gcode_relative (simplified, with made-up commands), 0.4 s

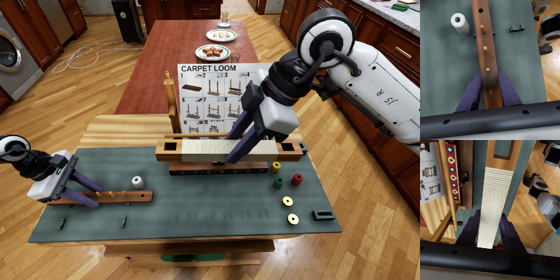R 422 -48 269, 2 39 -92, -100 -3 -4, 39. L 419 359 32, 1 -34 -94, -100 -3 0, 35. Base. Head 0 49. Camera 148 0 612, 66 0 -75, 0 -100 0

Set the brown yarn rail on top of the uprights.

T1 G91 G1 X48.8 Y3.9 Z76.3 A-0.6 B0.4 C0.2 S27.7
T2 G91 G1 X0.0 Y0.0 Z0.0 A0.0 B0.0 C0.0 S24.0
